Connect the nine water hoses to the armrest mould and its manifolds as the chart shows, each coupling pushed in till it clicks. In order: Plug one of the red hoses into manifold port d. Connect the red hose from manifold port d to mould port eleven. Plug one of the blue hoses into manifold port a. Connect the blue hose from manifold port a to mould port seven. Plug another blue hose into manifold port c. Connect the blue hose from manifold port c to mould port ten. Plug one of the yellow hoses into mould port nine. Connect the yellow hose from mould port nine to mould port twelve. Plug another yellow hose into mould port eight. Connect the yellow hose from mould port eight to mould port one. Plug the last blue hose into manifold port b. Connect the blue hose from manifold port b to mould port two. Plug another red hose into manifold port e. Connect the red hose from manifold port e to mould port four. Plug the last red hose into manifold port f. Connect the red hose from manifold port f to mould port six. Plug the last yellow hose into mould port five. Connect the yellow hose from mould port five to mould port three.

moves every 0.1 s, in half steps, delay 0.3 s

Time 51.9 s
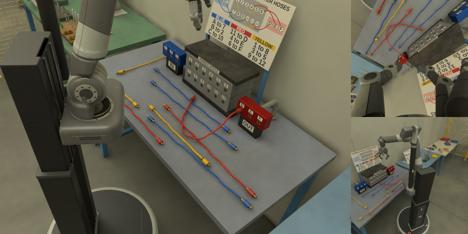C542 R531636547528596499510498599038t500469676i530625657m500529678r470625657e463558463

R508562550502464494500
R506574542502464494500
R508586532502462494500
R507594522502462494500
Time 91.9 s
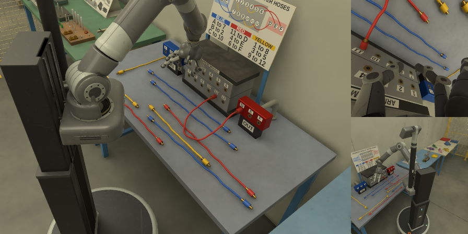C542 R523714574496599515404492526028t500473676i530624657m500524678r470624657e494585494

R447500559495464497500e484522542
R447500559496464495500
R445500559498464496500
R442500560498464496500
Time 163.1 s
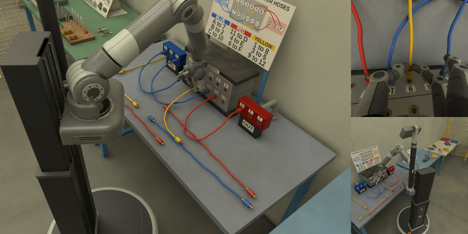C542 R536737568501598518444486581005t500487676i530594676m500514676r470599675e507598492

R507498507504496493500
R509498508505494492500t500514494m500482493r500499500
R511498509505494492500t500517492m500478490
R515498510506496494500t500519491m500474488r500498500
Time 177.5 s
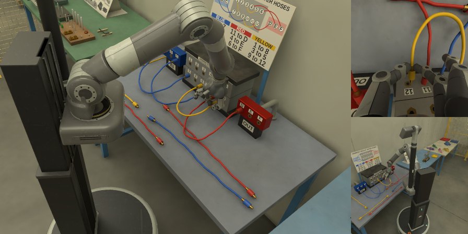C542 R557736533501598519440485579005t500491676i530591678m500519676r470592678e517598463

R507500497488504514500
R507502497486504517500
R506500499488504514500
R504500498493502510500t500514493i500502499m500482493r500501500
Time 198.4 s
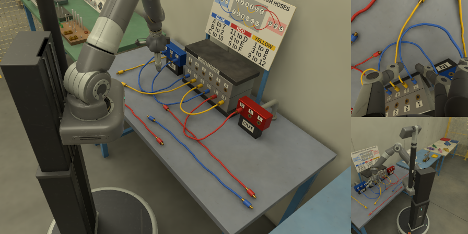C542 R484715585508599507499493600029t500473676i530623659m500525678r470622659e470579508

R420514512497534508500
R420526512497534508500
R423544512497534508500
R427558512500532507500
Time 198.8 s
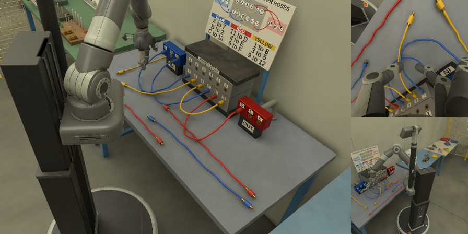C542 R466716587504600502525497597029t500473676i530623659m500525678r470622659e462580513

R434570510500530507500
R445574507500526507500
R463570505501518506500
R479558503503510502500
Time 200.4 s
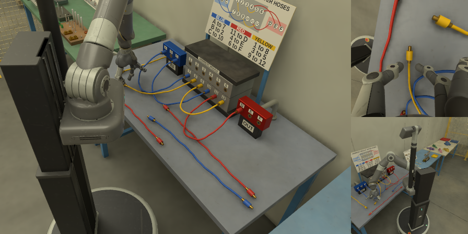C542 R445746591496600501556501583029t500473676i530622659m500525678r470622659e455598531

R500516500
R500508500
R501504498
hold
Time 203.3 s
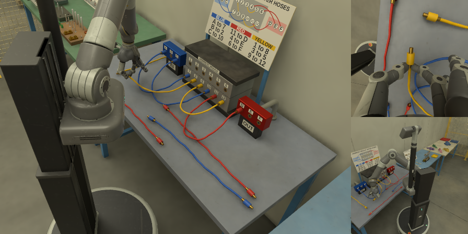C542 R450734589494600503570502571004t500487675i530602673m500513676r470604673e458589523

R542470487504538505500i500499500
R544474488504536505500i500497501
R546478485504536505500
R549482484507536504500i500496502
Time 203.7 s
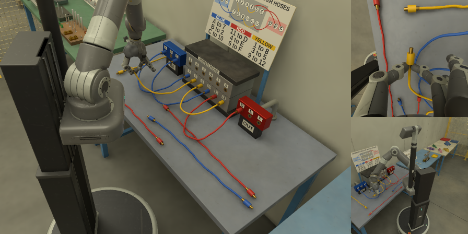C542 R458726586492599508588503548004t500487675i530601674m500513676r470603673e461582516

R550484485507536504500
R552484486508536503500
R549488487508536503500
R548488488508536503500
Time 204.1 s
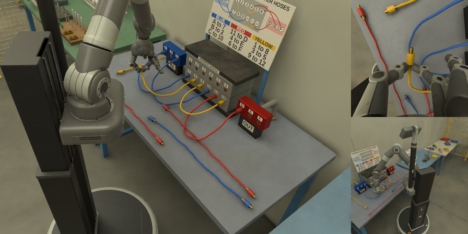C542 R469722583492598515597505522004t500487675i530596676m500513676r470603673e464578510

R546490487508536503500
R544490491509536501500
R542490491510536499500
R540492493510536499500
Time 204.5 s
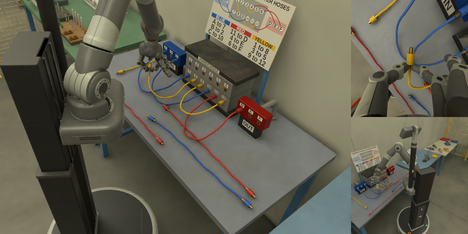C542 R480719581495597523600507495004t500487675i530596676m500513676r470603673e466575505

R539492495510536499500
R537492498508536498500
R533492497509536497500
R531492496508536495500
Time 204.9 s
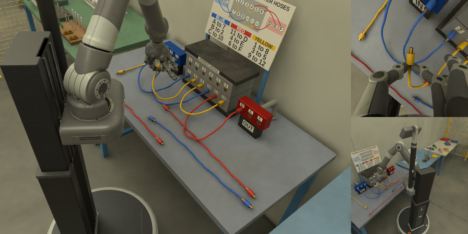C542 R489717580502595531594508468004t500487675i530596676m500513676r470603673e466573502

R531490496508538495500
R527488499508538495500
R526488500508536495500
R529492502506536494500
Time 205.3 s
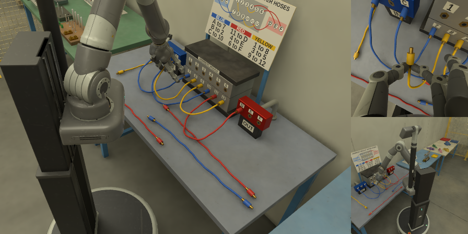C542 R497715579513593534582509443004t500487675i530596676m500513676r470603673e460572503

R534498506505534496500
R538510518505524496500
R544520524502514497500
R536520521499508497500
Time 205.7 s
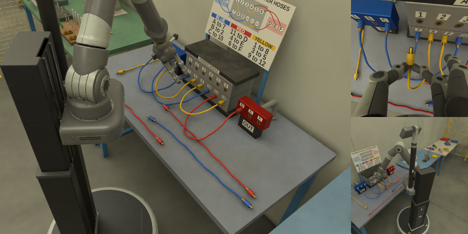C542 R503714580525591534564511424004t500487675i530596676m500513676r470603673e451573508

R522514514
R508506505
hold
hold
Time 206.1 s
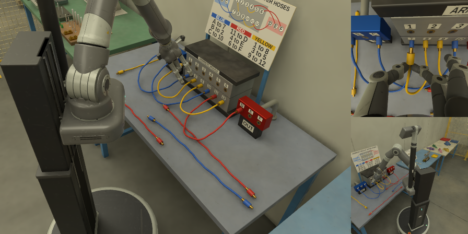C542 R511718584529590532558510419004t500487675i530596676m500513676r470603673e452578514

hold
R505500503498498503500
R510498507493498510500
R516498513489496517500
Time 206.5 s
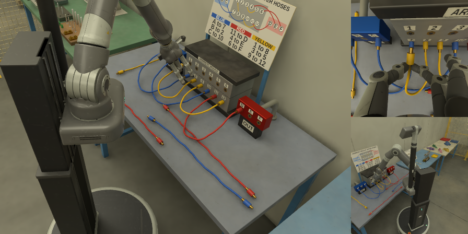C542 R511718584529590532558510419004t500487675i530596676m500513676r470603673e452578514

R517498514487494520500e546518506
R519498515483494522500e548524510
R520498513483494522500e545532515
R518498512487496520500
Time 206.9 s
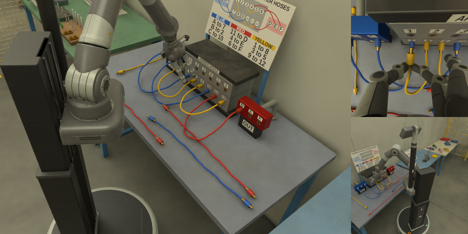C542 R514718587518595526559511420003t500487675i530596676m500513676r470603673e458581515

R516500513488496518500
R512500510491496513500
R510500507495498508500
hold
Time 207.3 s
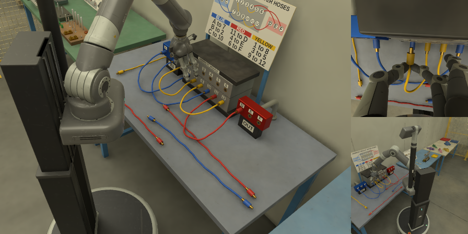C542 R517718589502599515560511421003t500487675i530596676m500513676r470603673e467588519

hold
hold
hold
R502500501
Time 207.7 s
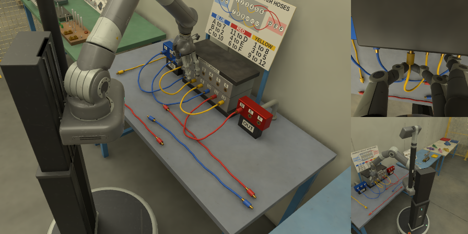C542 R519718590499599513561511421003t500487675i530596676m500513676r470603673e469590520

R505500503499498502500
R507500504498498503500
R508500505
R508498505500502500500
R508498505501504498500
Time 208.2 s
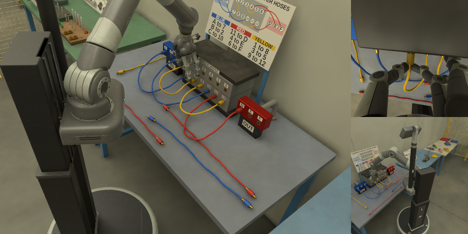C542 R519718591497599512561511422003t500487675i530596676m500513676r470603673e470591521

R509498504502504497500
R512498503502506497500
R514498504502506497500
R517498506502506497500
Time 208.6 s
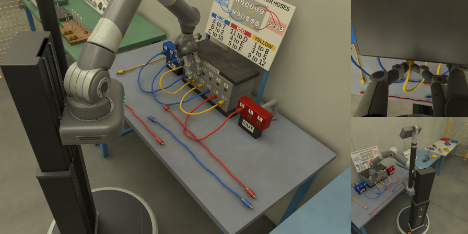C542 R521718592498599512559511420003t500487675i530596676m500513676r470603673e470592521

R516498505502504497500
R519498508
R522498510
R525498509
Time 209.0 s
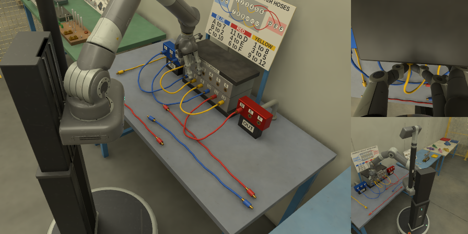C542 R522718593500599514557511418003t500487675i530596676m500513676r470603673e470593522

R528496511
R526498512
R529496514
R503502502500500500500
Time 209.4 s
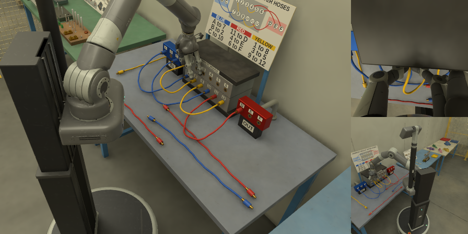C542 R523718593500599513556511418003t500487675i530595676m500513676r470603673e471594522

hold
hold
hold
R506502502
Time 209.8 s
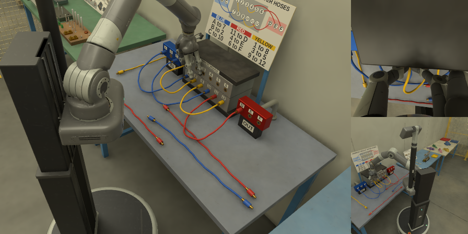C542 R523718593499599513556511418003t500487675i530595676m500513676r470603673e471594522

hold
hold
R502502501
R499502497
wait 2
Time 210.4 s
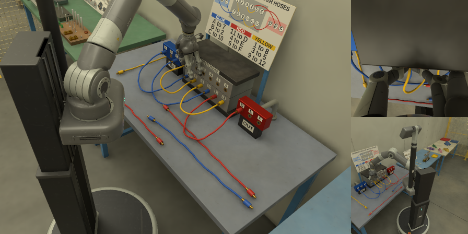C542 R523718593499599513556511418003t500487675i530595676m500513676r470603673e470594522

R499500497m500464480
R499498494t500516492i500507496m500474487r500510494
Rt500500498i500520488m500494497r500517488
R496494495t500488501i500521487m500510502r500515490
R492486495t500487501i500519487m500513502r500515488
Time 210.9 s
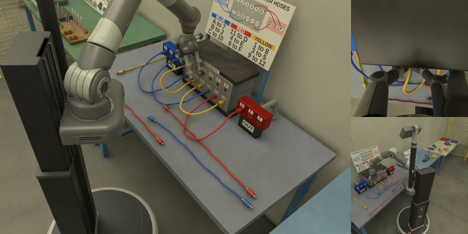C542 R523718593500599513556511418003t500487675i530596676m500513676r470603673e470593522

R488474490t500488501i500513490m500514503
R485456471500494500500t500494500m500506501
R487442451499486502500t500498500m500501500
R505452427497482501500
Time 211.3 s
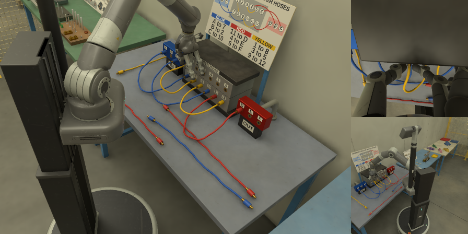C542 R522716592500599513556511418022t500476676i530619662m500522678r470621660e469590520

R524476408497482501500
R534492400497480501500
R535496399497478501500t500501500
R535496399496476502500
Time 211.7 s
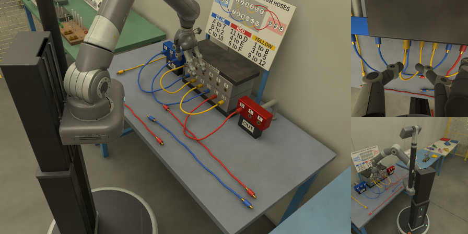C542 R521706579499599512565510424029t500473676i530624657m500525678r470624657e468580509

R534498400496474502500
R536498401497474501500
R536500401496474499500
R534500400496474499500
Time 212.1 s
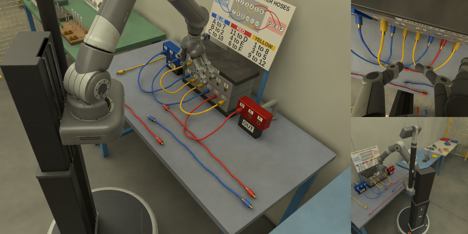C542 R529705557496599511577510437029t500473676i530624657m500525678r470624657e474574498

R534500400497472501500
R536500401497472501500
R536502401496472499500
R533504402496470499500
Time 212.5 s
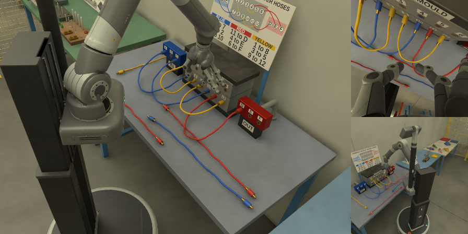C542 R536705535495600508588508454029t500473676i530624657m500525678r470624657e478571488

R534506400497470498500
R534508400497470498500
R534508400497470498500
R534510403497470498500
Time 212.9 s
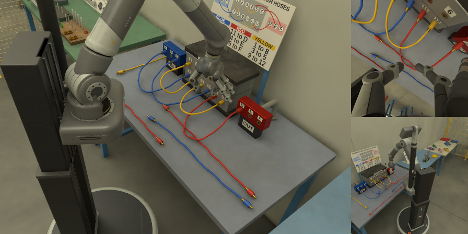C542 R544705514494600504597507475029t500473676i530624657m500525678r470624657e482570479

R534512400497470498500
R534512400497470498500
R533514402497470498500
R533516402497472498500
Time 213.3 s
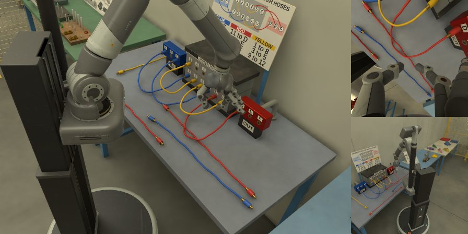C542 R552708492495600501600505498029t500473676i530624657m500525678r470624657e487570471

R533516402497472498500
R534518403498472499500
R534518403499474497500
R533522402498474496500
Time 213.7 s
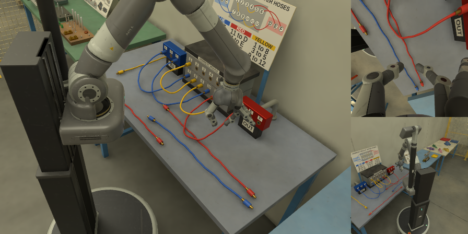C542 R559711470496600499598504521028t500473676i530624657m500525678r470624657e493572462

R533524402498474496500
R532528404498476499500
R531530405499478497500
R530538410499478497500
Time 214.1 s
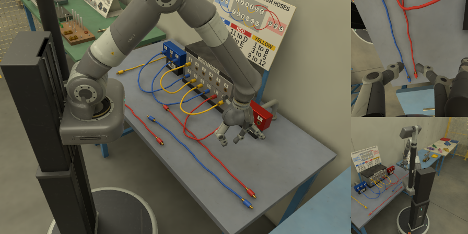C542 R566715448498600497591503541028t500473676i530624657m500525678r470624657e499577452

R529546411498480496500
R527558422498482496500
R521568435499484497500
R515570455499488497500
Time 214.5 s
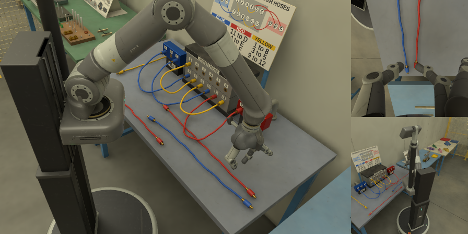C542 R573723427499600497583502556028t500473676i530624657m500525678r470624657e507584440

R509562475499492497500
R503544492
R500526500
R499512502
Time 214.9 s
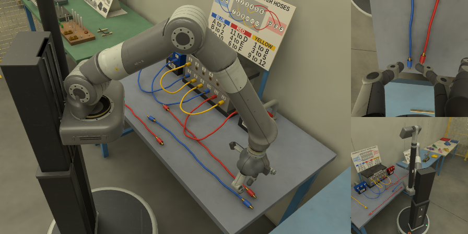C542 R578738415501600496576502565028t500473676i530624657m500525678r470624657e514595431

hold
hold
hold
hold
